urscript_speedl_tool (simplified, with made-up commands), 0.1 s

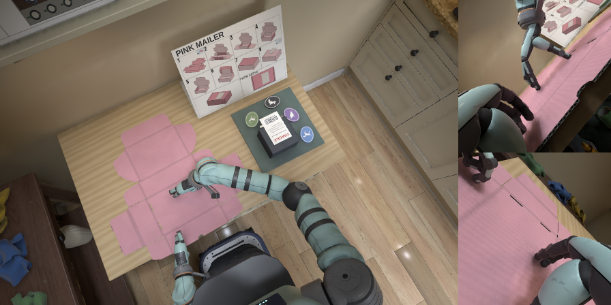R -162 1057 142, -4 100 -1, -96 -4 -29, 81, tips 13 -11 103, 18 89 104, 4 90 105. L -174 1073 -30, -15 87 48, 25 50 -83, 21, tips 13 -16 90, 14 -62 92, 5 -37 62. Base. Camera 1940, 0 96 27, 100 0 0

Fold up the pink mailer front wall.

right: speedl(in_tool([-0.001, -0.001, -0.010, 0.00, 0.00, 0.00]), a=5)
right: rq_move(0)
right: set_thumb([0.000, 0.000, 0.000])
right: set_index([0.000, 0.000, 0.000])
right: set_middle([0.000, 0.000, 0.000])
left: speedl(in_tool([-0.002, -0.022, -0.020, 0.00, 0.00, 0.00]), a=5)
left: rq_move(189)
left: set_thumb([0.000, 0.000, 0.000])
left: set_index([0.000, 0.000, 0.000])
left: set_middle([0.000, 0.000, 0.000])
set_base([0.000, 0.000, 0.00])
